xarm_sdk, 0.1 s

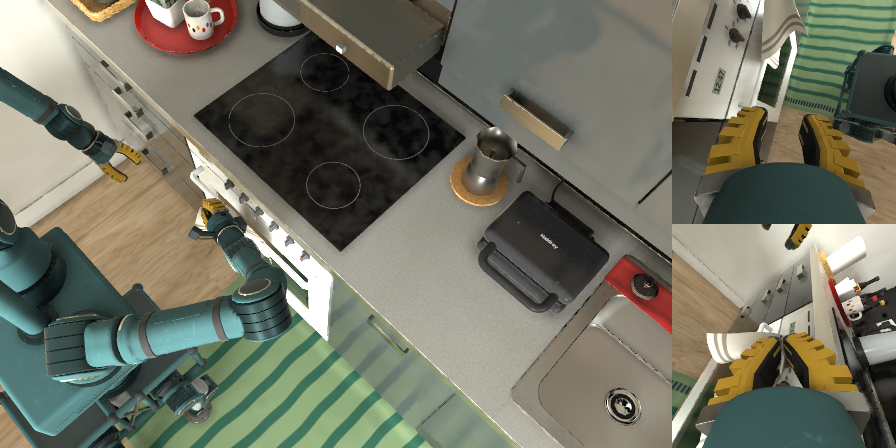R 481 -3 871, 19 94 -30, 47 18 86, 1. L 404 229 883, 31 -53 -79, -95 -13 -29, 37. Camera 170 -710 2226, 34 30 -89, 71 -71 3
right.set_servo_cartesian([480.7, -3.5, 871.2, 109.1, -24.3, 160.7])
right.set_gripper_position(8)
left.set_servo_cartesian([404.2, 229.3, 883.0, -160.0, -32.7, -93.3])
left.set_gripper_position(364)

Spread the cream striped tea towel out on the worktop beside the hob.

right.set_servo_cartesian([483.9, -6.1, 919.6, 109.1, -35.1, 158.7])
right.set_gripper_position(16)
left.set_servo_cartesian([392.4, 214.3, 877.5, -159.0, -41.8, -86.7])
left.set_gripper_position(350)
